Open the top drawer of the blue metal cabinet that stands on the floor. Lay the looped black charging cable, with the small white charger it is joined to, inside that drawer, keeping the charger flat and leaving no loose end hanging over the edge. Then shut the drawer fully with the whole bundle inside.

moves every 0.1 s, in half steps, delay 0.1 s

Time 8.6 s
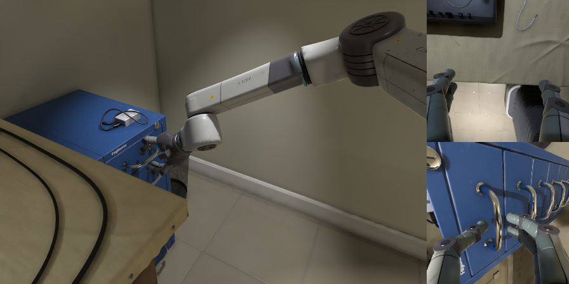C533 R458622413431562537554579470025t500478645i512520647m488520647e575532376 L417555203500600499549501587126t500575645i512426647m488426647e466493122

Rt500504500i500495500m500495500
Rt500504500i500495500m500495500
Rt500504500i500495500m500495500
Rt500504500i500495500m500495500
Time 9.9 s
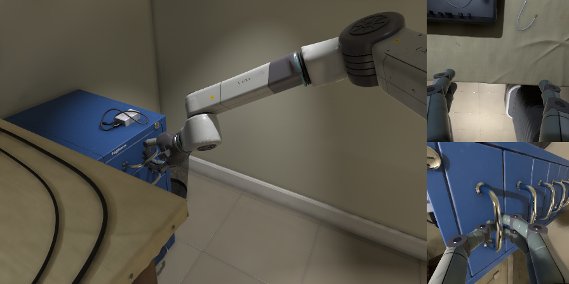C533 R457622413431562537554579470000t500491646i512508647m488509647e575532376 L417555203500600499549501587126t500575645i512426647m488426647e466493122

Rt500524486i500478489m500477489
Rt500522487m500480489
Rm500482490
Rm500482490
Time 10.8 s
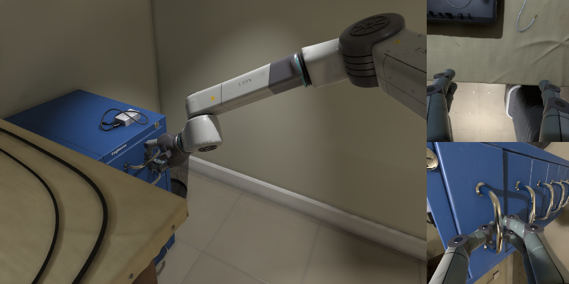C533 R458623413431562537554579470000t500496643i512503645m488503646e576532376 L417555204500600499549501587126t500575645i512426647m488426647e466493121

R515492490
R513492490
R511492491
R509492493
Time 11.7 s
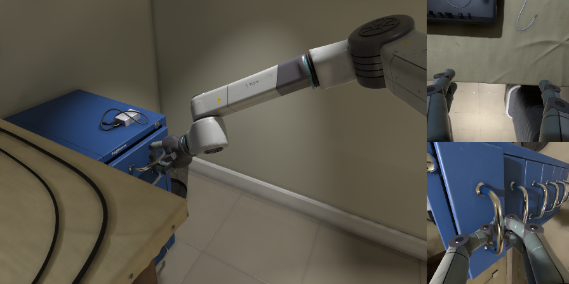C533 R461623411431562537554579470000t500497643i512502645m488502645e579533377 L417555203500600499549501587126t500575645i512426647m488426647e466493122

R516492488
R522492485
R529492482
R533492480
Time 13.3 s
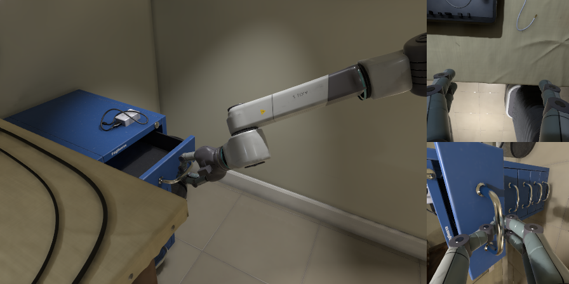C533 R484623398431562538554579470000t500497643i512502645m488502645e603535373 L417555204500600499549501587126t500575645i512426647m488426647e466493122

R535492476
R535492476500500502500
R535492476
R533492478
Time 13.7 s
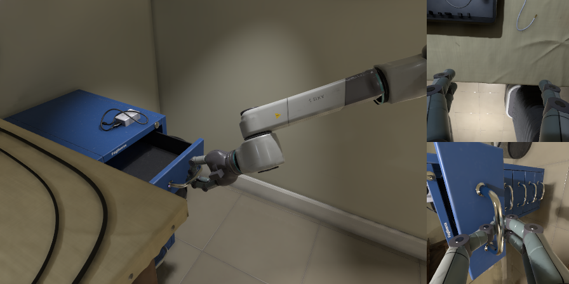C533 R491623395431562538553579469000t500497643i512502645m488502645e611536370 L417555204500600499549501587126t500575645i512426647m488426647e466493122

R533492478
R533492478
R535492476
R535492476
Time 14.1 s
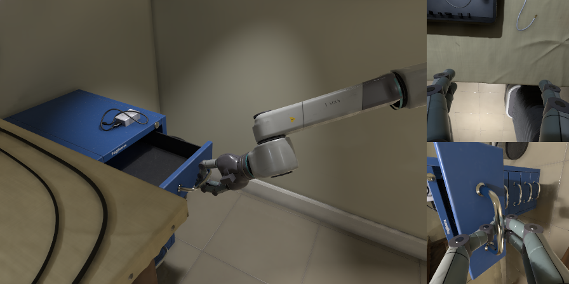C533 R497623391431561538553579469000t500497643i512502645m488502645e618537367 L417555204500600499549501587126t500575645i512426647m488426647e466493122

R535492476
R533492478
R531492480
R527492481
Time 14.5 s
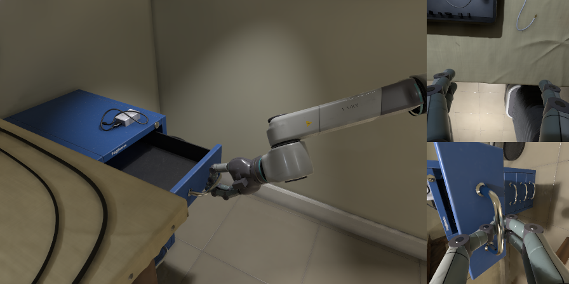C533 R504623387431561538553579469000t500497643i512502645m488502645e625538363 L417555204500600499549501587126t500575645i512426647m488426647e466493122

R520492485
R514492488
R510492489
hold
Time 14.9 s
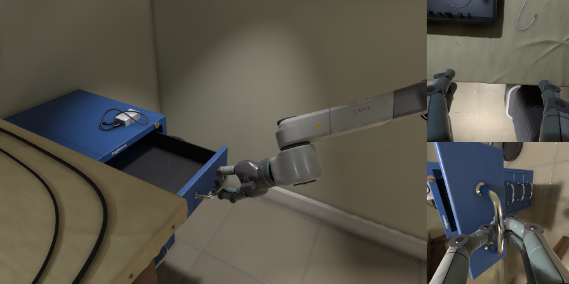C533 R507623385431561538553579469000t500498642i512502645m488502645e629539359 L417555204500600499549501587126t500575645i512426647m488426647e466493122

hold
hold
R500496498
hold
R502494498t500518489
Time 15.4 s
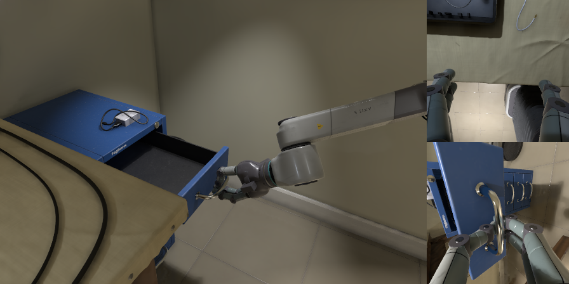C533 R507623385431561538553579469000t500498642i512501645m488501645e630539359 L417555203500600499549501587126t500575645i512426647m488426647e466493122

hold
R500496498
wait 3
Rt500513491i500489493m500488493
Rt500502498i500498498m500498498
Rt500492502i500507502m500507502
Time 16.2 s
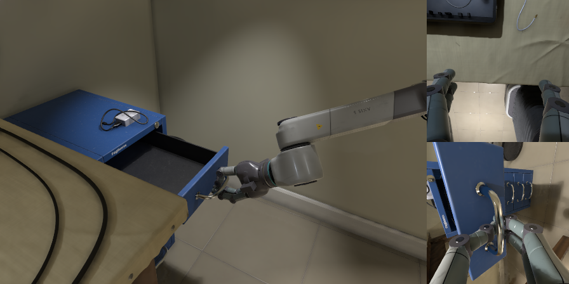C533 R507623385431561538553579469000t500498642i512501645m488501645e629539359 L417555203500600499549501587126t500575645i512426647m488426647e466493122

Rt500486503i500513502m500513502
Rt500481503i500517502m500517502
Rt500482502i500518501m500517501
Rt500489500i500512500m500512500
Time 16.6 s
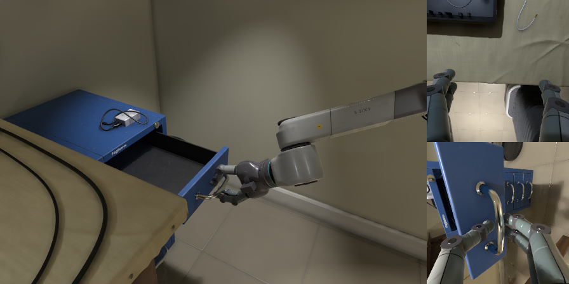C533 R507623385431561538553579469015t500483645i512514647m488514647e630539359 L417555203500600499549501587126t500575645i512426647m488426647e466493122

R502496500
R502496500t500499500i500502500
Rm500501500
Rt500501501i500499500m500499500
hold
Rt500501500
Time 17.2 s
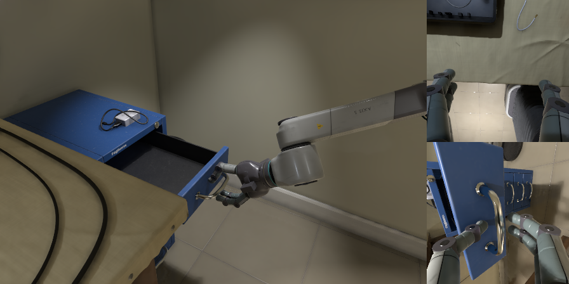C533 R507623385431561538553579469030t500476646i512523647m488523647e630539359 L417555203500600499549501587126t500575645i512426647m488426647e466493122

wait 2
R511488491t500496500i500504500m500504500
R522480485t500490500i500509500m500510500e529508478
R533470480t500485500i500515500m500515500e543514461
R537464479500498498500t500483500i500518500m500518500e546510456
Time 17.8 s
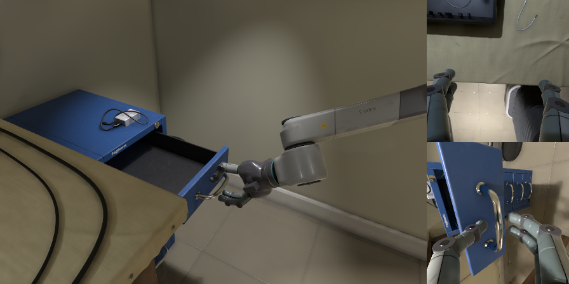C533 R509622384431562538553579469035t500473646i512525647m488525647e633539357 L417555203500600499549501587126t500575645i512426647m488426647e466493122

R530458484504494497500t500482500i500519500m500519500e535500464
R519448492507490493500t500485500i500516500m500516500e526494473
R504432501512484487500e516492484
R495420507516480484500m500505499e505500493
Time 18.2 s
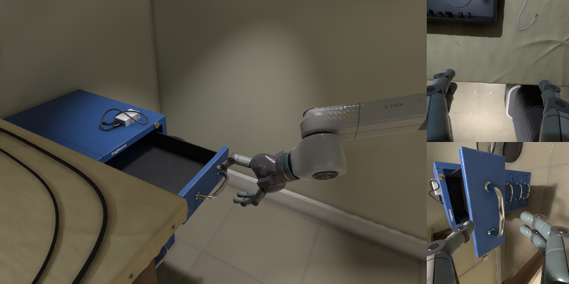C533 R515614381431563537557578473076t500453646i512546647m488546647e642540348 L417555203500600499549501587126t500575645i512426647m488426647e466493122

R490416511518478482500e500508498
R490418515518478482500e494516503
R486424514518478482500e486520512
R482434516518478482500e477516523
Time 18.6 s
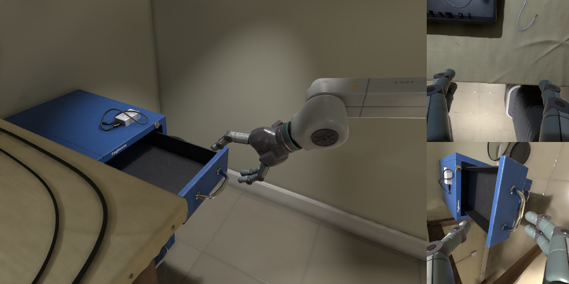C533 R514598383434567535568572491085t500448646i512551647m488551646e644541346 L417555203500600499549501587126t500575645i512426647m488426647e466493122

R478448517517476482500
R477462521517476482500
R472466529516476484500
R465468534516476484500
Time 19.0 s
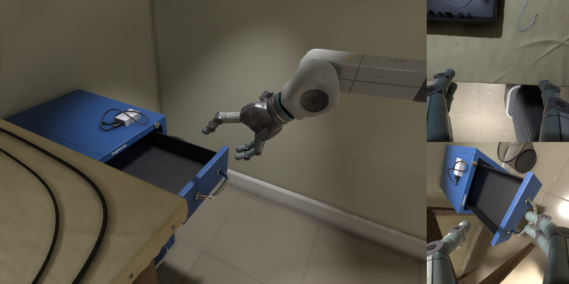C533 R510588387438571533577562512085t500448646i512551647m488551646e639542351 L417555203500600499549501587126t500575645i512426647m488426647e466493122

R457468539516476484500
R450472542516476484500
R446474543516476484500
R442476545516476484500
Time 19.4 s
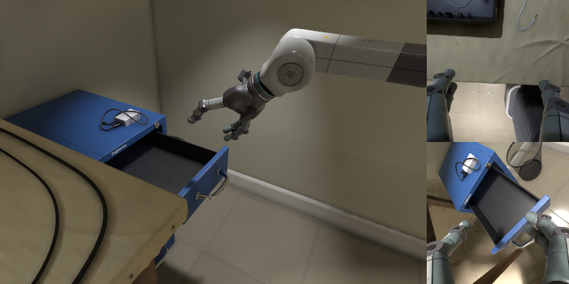C533 R501582394441575530580551532085t500448646i512551647m488551646e629539360 L417555203500600499549501587126t500575645i512426647m488426647e466493122

R439480546516476484500
R437484548516476484500
R439488546516476484500
R444492543516476484500
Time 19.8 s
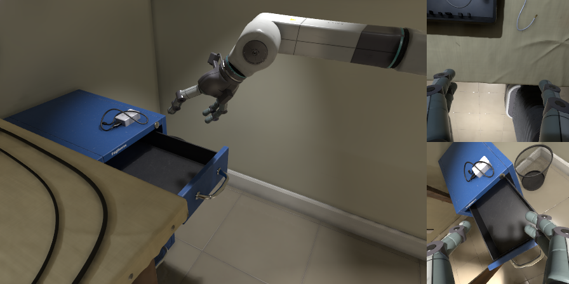C533 R489579404445578529578537551085t500448646i512551647m488551646e614533369 L417555203500600499549501587126t500575645i512426647m488426647e466493122

R444492543514476486500
R444494541512476485500
R444500539512474487500e419488518
R444504539512474487500e420494514
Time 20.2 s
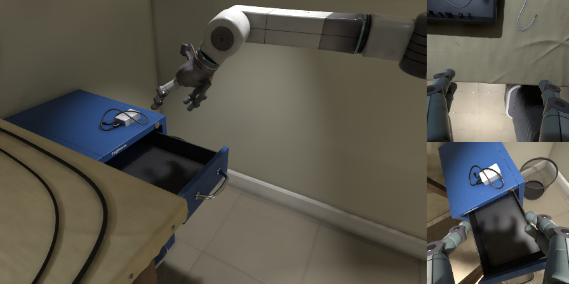C533 R477578413449582527571523566085t500448646i512551647m488551646e599528374 L417555203500600499549501587126t500575645i512426647m488426647e466493122

R448510540510474489500
R449508538510474489500
R451514538510474489500
R446518539511474489500
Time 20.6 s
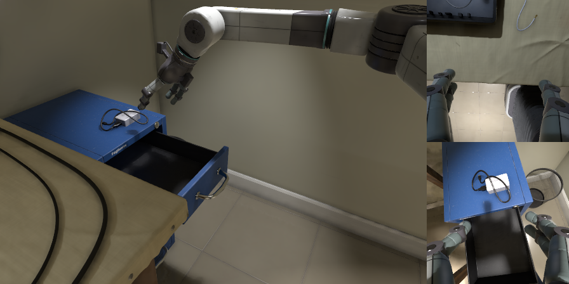C533 R466581422451584523559512580085t500448646i512551647m488551646e584527376 L417555203500600499549501587126t500575645i512426647m488426647e466493122

R446524539510474489500
R446524539510474489500
R453522532510478489500
R460518527509482491500
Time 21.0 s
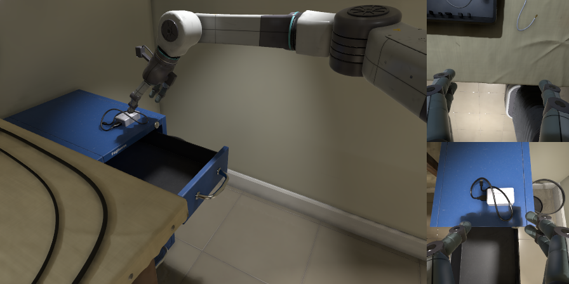C533 R455586430455587519543503590085t500448646i512551647m488551646e565528375 L417555203500600499549501587126t500575645i512426647m488426647e466493122

R470512516507486495500
R478508511504490497500
hold
hold
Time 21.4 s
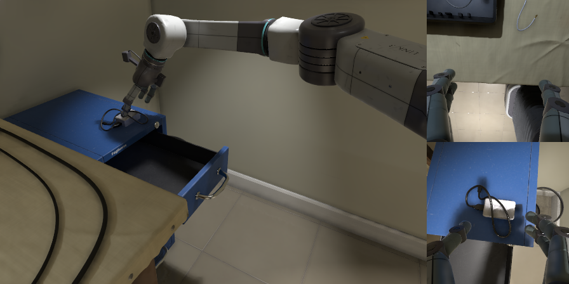C533 R448590435457588518533497594085t500448646i512551647m488551646e552531372 L417555203500600499549501587126t500575645i512426647m488426647e466493122

hold
R502496498
hold
R500498498
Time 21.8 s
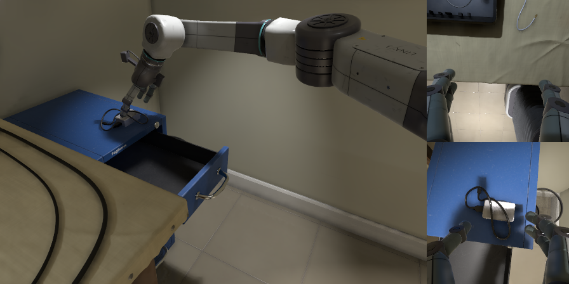C533 R447590435457588518533496594085t500448646i512551647m488551646e551531372 L417555203500600499549501587126t500575645i512426647m488426647e466493122

R500502498
R500504500
R500506500
R498506500
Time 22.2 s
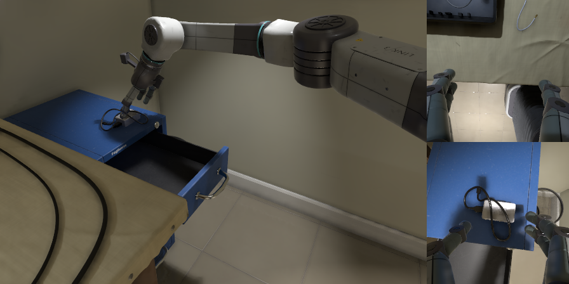C533 R447591435457588518533496594085t500448646i512551647m488551646e551532372 L417555203500600499549501587126t500575645i512426647m488426647e466493122

R498506500
R498504502
R500506500
R500506500
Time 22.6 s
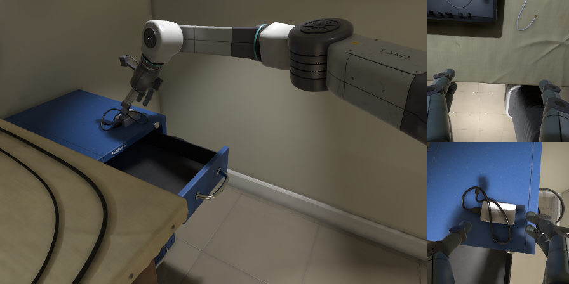C533 R446593436457588518533496594085t500448646i512551647m488551646e549533371 L417555203500600499549501587126t500575645i512426647m488426647e466493122

R500506500
R498506500500500498500
R498506500
R498506498498500500500
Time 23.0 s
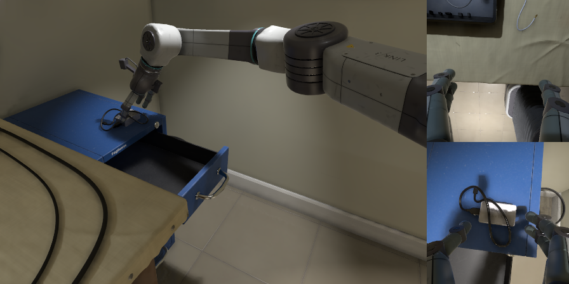C533 R445595437458589518533496594085t500448646i512551647m488551646e547534370 L417555203500600499549501587126t500575645i512426647m488426647e466493122

R498506498
R500506500
R498506500
R498506500
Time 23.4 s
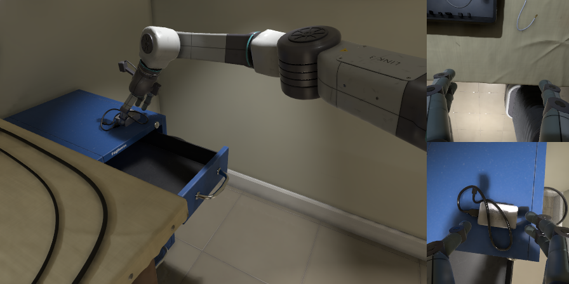C533 R444597437458589517533497594085t500448646i512551647m488551646e544536369 L417555203500600499549501587126t500575645i512426647m488426647e466493122

R498506498
R500506500
R500506498500500498500
R500506498
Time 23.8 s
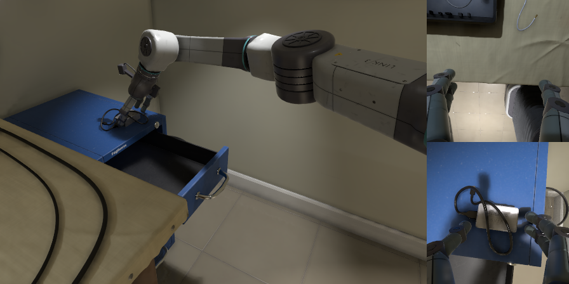C533 R443599438458589517533497594085t500448646i512551647m488551646e542537368 L417555203500600499549501587126t500575645i512426647m488426647e466493122

R498504498
R500504500
R501502496
R504496497
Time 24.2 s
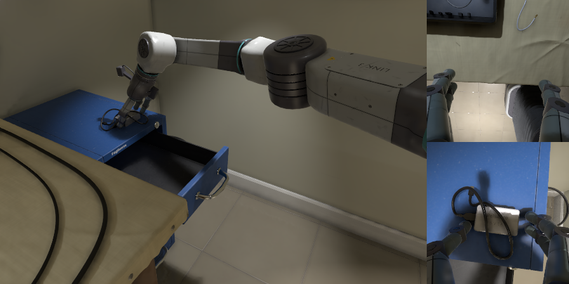C533 R443601438459589517533497594086t500448646i512551647m488551646e538539366 L417555203500600499549501587126t500575645i512426647m488426647e466493122

R505496495
Rm500499501
hold
hold
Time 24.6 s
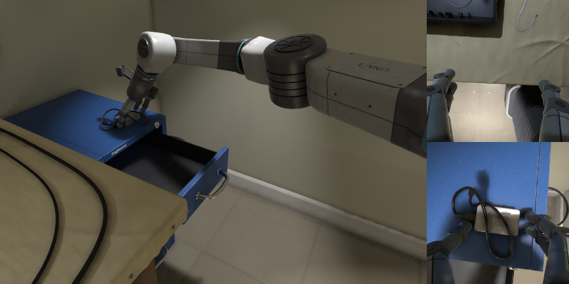C533 R443600438459589517532497595086t500448646i512551647m488552647e539539366 L417555203500600499549501587126t500575645i512426647m488426647e466493122

hold
hold
Rt500505500i500496500m500495500
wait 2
Ri500496500m500495500
Ri500496500m500495500
R505498495t500501500i500496500m500495500
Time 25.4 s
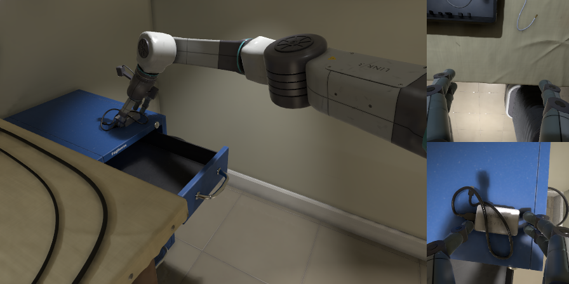C533 R443600438459589518532497595078t500453646i512547647m488549647e539539367 L417555203500600499549501587126t500575645i512426647m488426647e466493122

Rt500502500i500496500m500495500
Ri500496500m500495501
R504498497t500503500i500495500m500494501
Rt500503500i500495500
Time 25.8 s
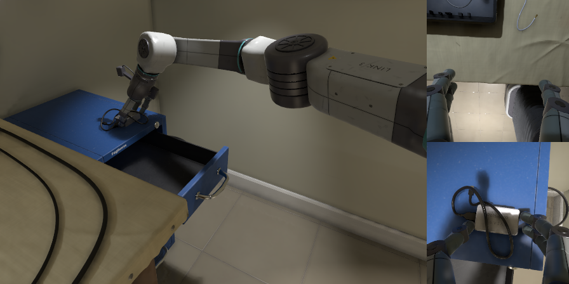C533 R443600438459589518532496595073t500454646i512542647m488547646e539539367 L417555203500600499549501587126t500575645i512426647m488426647e466493122

Rt500504500i500495500m500495500
Rt500499500i500500499
hold
Rm500495500
hold
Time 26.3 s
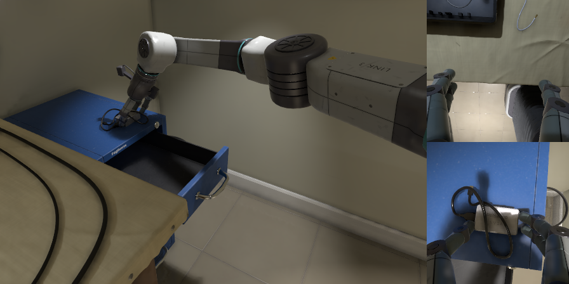C533 R443600438459589518533496594071t500455646i512540646m488545647e539539367 L417555203500600499549501587126t500575645i512426647m488426647e466493122

hold
Rm500495500
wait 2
Rm500495500
hold
Rm500495500
Rm500495500
Rm500495500
Rm500495500
hold
Rm500495501
hold
Rt500503500i500497500m500498500
Rt500508499i500494500m500494499
Rt500512499i500491500m500491499
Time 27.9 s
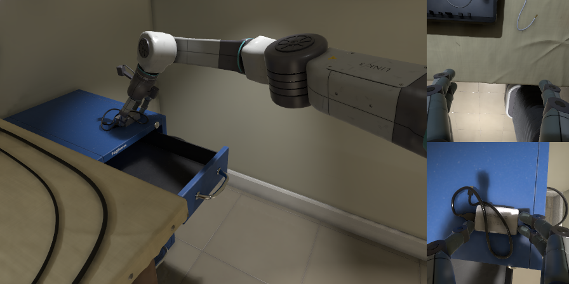C533 R443600438459589518533496594069t500455646i512540646m488541647e539539367 L417555203500600499549501587126t500575645i512426647m488426647e466493122

Ri500491499
Rt500511499i500487499m500491500
Rt500511499i500486499
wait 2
R503496492
R505494493
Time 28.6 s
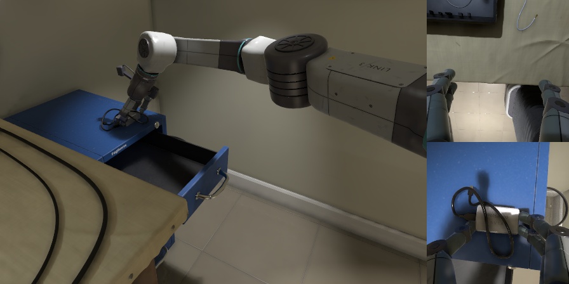C533 R443600438459589518533496594062t500458645i512539647m488537646e539539367 L417555203500600499549501587126t500575645i512426647m488426647e466493122

R505488493
R507484495
R507478495
R507478495
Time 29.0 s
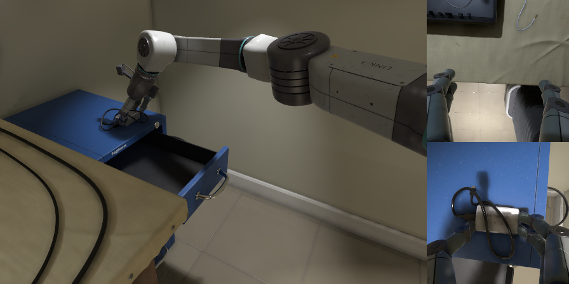C533 R443599437459589517532497595062t500458646i512539647m488536647e540537367 L417555203500600499549501587126t500575645i512426647m488426647e466493122

R507476493
R507476493
R507476493
R505480493
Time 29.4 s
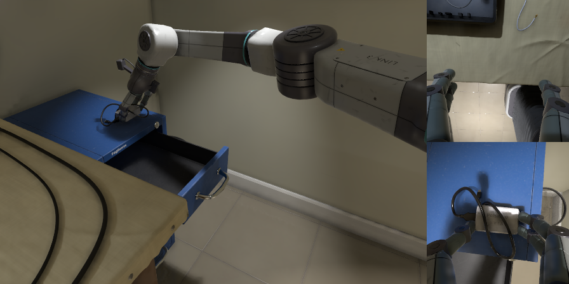C533 R444595437458589517533497594062t500458646i512539647m488536647e543535369 L417555203500600499549501587126t500575645i512426647m488426647e466493122

R507478495
R505478493
R505480493
R505484495
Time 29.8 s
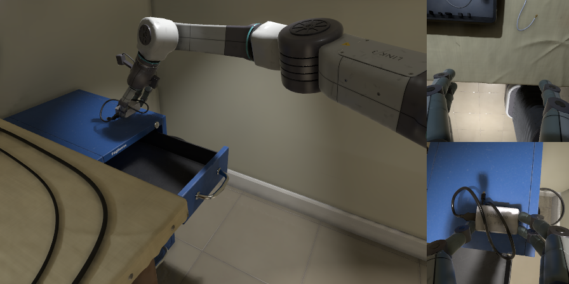C533 R444592436459589517533497594062t500458646i512539647m488536647e545533369 L417555203500600499549501587126t500575645i512426647m488426647e466493122

R504486497
R504488497
hold
hold
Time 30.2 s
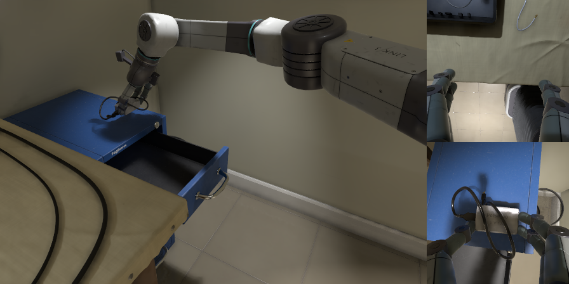C533 R445589436459589517532497595062t500458646i512539647m488536647e545531370 L417555203500600499549501587126t500575645i512426647m488426647e466493122

hold
hold
hold
R504496497
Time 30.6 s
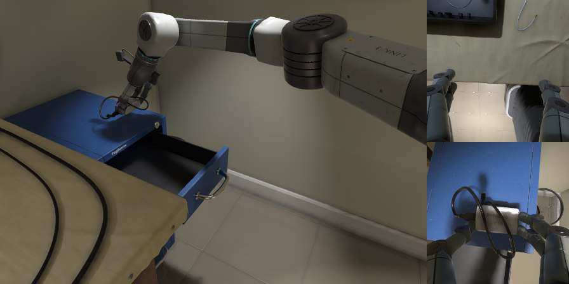C533 R445589436459589517532497595062t500458646i512539647m488536647e545531370 L417555203500600499549501587126t500575645i512426647m488426647e466493122

R505496495
hold
hold
hold
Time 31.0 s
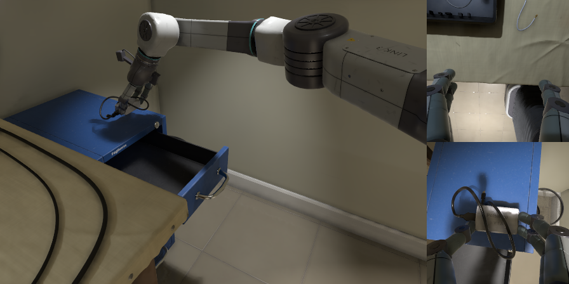C533 R445589436459589517533497595062t500458646i512539647m488536647e546531370 L417555203500600499549501587126t500575645i512426647m488426647e466493122

hold
R507496493
R514496488
R521494481
